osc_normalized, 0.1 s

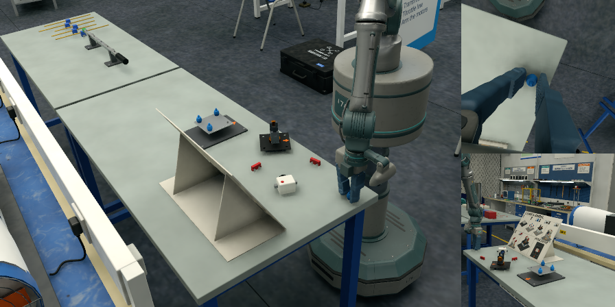R 457 322 15, 0 0 -100, 0 100 0, 23. Base. Camera 1262 1044 915, -41 -72 -56, -83 55 -9

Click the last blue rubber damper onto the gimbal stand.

[0.000, 0.000, 0.000, 0.000, 0.000, 0.000, 0.57, 0.000, 0.000, 0.000]
